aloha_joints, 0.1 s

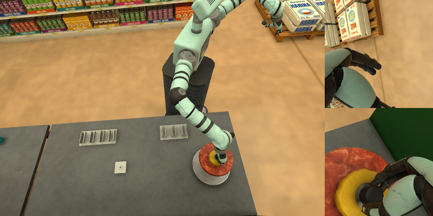R joints 82 99 -104 80 -99 64 -153, 404 -605 1061, -23 25 -94, 64 -69 -34, 25, tips 13 21 104, 20 58 105, 5 58 105. L joints 102 82 -81 111 121 -119 70, 438 344 1239, -28 53 -80, -93 6 36, 75, tips 13 4 104, 20 -83 106, 5 -83 105. Torso joints 354. Base. Camera 303 -954 2051, -28 43 -86, 89 46 -6
[1.775, 1.424, -1.418, 1.938, 2.118, -2.076, 1.214, 0.93, 0.013, 0.004, 0.104, 0.020, -0.083, 0.106, 0.005, -0.083, 0.105, 1.430, 1.733, -1.816, 1.400, -1.724, 1.121, -2.677, 0.31, 0.013, 0.021, 0.104, 0.020, 0.058, 0.105, 0.005, 0.058, 0.105, 0.354, 0.000, 0.000, 0.000]

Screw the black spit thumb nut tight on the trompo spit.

[1.775, 1.424, -1.418, 1.937, 2.118, -2.076, 1.214, 0.93, 0.012, 0.005, 0.105, 0.019, -0.083, 0.106, 0.005, -0.083, 0.105, 1.431, 1.729, -1.817, 1.398, -1.737, 1.132, -2.636, 0.12, 0.014, 0.031, 0.102, 0.019, 0.051, 0.104, 0.005, 0.054, 0.104, 0.354, 0.000, 0.000, 0.000]
